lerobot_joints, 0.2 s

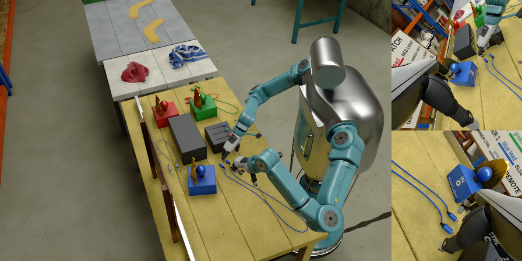R joints 52 21 -62 109 27 -78 30, 479 -16 851, 6 -6 -100, 79 61 1, 46, tips 15 2 124, 15 83 116, 6 44 75. L joints 56 56 -27 120 80 -86 3, 461 240 1031, 0 0 -100, -71 71 0, 72, tips 15 12 123, 15 -105 124, 6 -43 74. Torso joints 280. Base. Camera 639 1074 2159, 0 -70 -71, -100 6 -6
{"right_j1.pos": 52.0, "right_j2.pos": 21.4, "right_j3.pos": -62.1, "right_j4.pos": 109.4, "right_j5.pos": 26.8, "right_j6.pos": -77.9, "right_j7.pos": 30.0, "right_grip.pos": 48, "right_thumb_x.pos": 15.2, "right_thumb_y.pos": 2.4, "right_thumb_z.pos": 124.4, "right_index_x.pos": 15.5, "right_index_y.pos": 82.8, "right_index_z.pos": 116.4, "right_middle_x.pos": 5.9, "right_middle_y.pos": 43.8, "right_middle_z.pos": 74.7, "left_j1.pos": 56.5, "left_j2.pos": 56.5, "left_j3.pos": -26.9, "left_j4.pos": 120.2, "left_j5.pos": 80.0, "left_j6.pos": -85.8, "left_j7.pos": 3.4, "left_grip.pos": 75, "left_thumb_x.pos": 15.2, "left_thumb_y.pos": 12.3, "left_thumb_z.pos": 123.0, "left_index_x.pos": 15.3, "left_index_y.pos": -105.5, "left_index_z.pos": 123.7, "left_middle_x.pos": 5.8, "left_middle_y.pos": -43.3, "left_middle_z.pos": 74.1, "t1.pos": 280.1, "forward.pos": 0.0, "left.pos": 0.0, "turn_left.pos": 0.0}

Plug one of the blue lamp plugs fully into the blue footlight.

{"right_j1.pos": 51.9, "right_j2.pos": 21.9, "right_j3.pos": -62.1, "right_j4.pos": 108.0, "right_j5.pos": 27.5, "right_j6.pos": -76.2, "right_j7.pos": 28.5, "right_grip.pos": 35, "right_thumb_x.pos": 15.2, "right_thumb_y.pos": 12.9, "right_thumb_z.pos": 110.8, "right_index_x.pos": 16.6, "right_index_y.pos": 72.3, "right_index_z.pos": 107.8, "right_middle_x.pos": 6.4, "right_middle_y.pos": 43.7, "right_middle_z.pos": 74.8, "left_j1.pos": 56.5, "left_j2.pos": 56.5, "left_j3.pos": -26.9, "left_j4.pos": 120.2, "left_j5.pos": 80.1, "left_j6.pos": -85.8, "left_j7.pos": 3.3, "left_grip.pos": 75, "left_thumb_x.pos": 15.1, "left_thumb_y.pos": 12.0, "left_thumb_z.pos": 123.1, "left_index_x.pos": 16.0, "left_index_y.pos": -105.7, "left_index_z.pos": 124.2, "left_middle_x.pos": 5.8, "left_middle_y.pos": -43.3, "left_middle_z.pos": 73.9, "t1.pos": 280.2, "forward.pos": 0.0, "left.pos": 0.0, "turn_left.pos": 0.0}
